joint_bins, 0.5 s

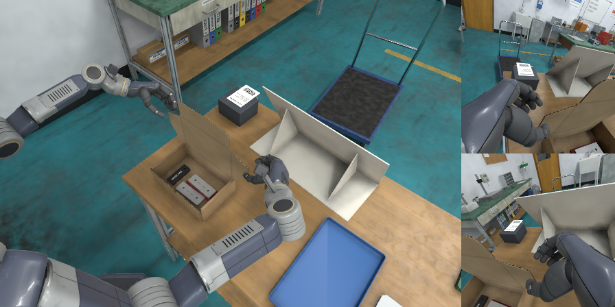R joints 39 39 -31 56 77 -65 -11, 616 -215 1044, -1 79 -62, 100 4 2, 39, tips 15 20 124, 21 74 125, 4 75 125, -12 75 121, -27 77 109. L joints 41 31 -43 70 71 -53 2, 601 145 1038, 5 -79 -61, -100 -4 -2, 35, tips 16 -24 124, 21 -73 125, 4 -75 125, -12 -74 122, -28 -76 109. Torso joints 761. Base. Camera 241 -492 1708, 44 43 -79, 69 -72 0

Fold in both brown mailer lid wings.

120 117 127 128 126 141 124 92 127 126 129 128 128 129 128 126 128 128 128 128 128 128 128 121 121 126 127 124 138 128 96 128 134 129 128 126 129 128 128 128 128 128 128 128 128 128 128 128 128 128
